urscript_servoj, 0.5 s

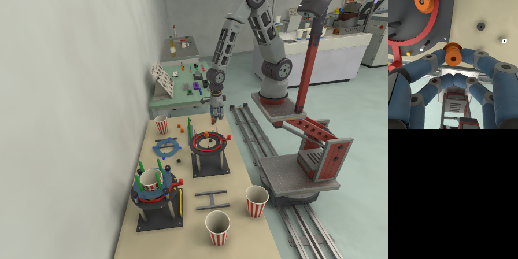R joints -21 24 131 -1 25 103, 611 144 238, 1 -1 -100, 17 -99 1, 13, tips 18 -14 146, 18 15 146, -18 5 143, -18 -6 143. Torso joints 501. Base. Camera 739 1102 830, 1 -83 -56, -99 6 -11
servoj([-0.3685, 0.4177, 2.2872, -0.0251, 0.4308, 1.7920])
rq_move(228)
set_thumb([0.018, -0.014, 0.146])
set_index([0.018, 0.015, 0.146])
set_middle([-0.018, 0.005, 0.143])
set_ring([-0.018, -0.006, 0.143])
set_torso([0.501])
set_base([0.000, 0.000, 0.0000])

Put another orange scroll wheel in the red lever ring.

servoj([-0.5788, 0.5464, 2.0010, -0.0010, 0.5853, 2.0133])
rq_move(255)
set_thumb([0.018, 0.000, 0.139])
set_index([0.018, -0.006, 0.136])
set_middle([-0.018, -0.006, 0.136])
set_ring([-0.018, 0.006, 0.137])
